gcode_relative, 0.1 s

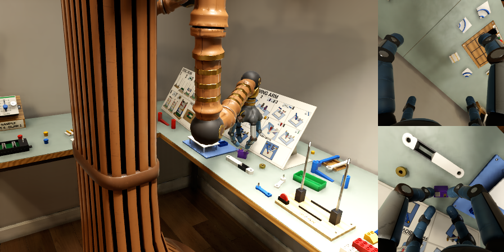R 478 -59 77, 0 1 -100, 29 96 1, 45, tips 0 -32 179, 32 0 179, 0 32 179, -32 0 179. L 241 724 261, 0 0 -100, 0 -100 0, 195, tips 0 110 179, 110 0 179, 0 -110 179, -110 0 179. Base. Camera -525 -964 652, 57 74 -36, 80 -59 4

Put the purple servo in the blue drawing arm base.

T1 G91 G1 X-0.1 Y-0.1 Z-5.5 A0.0 B0.0 C0.0 S45.1
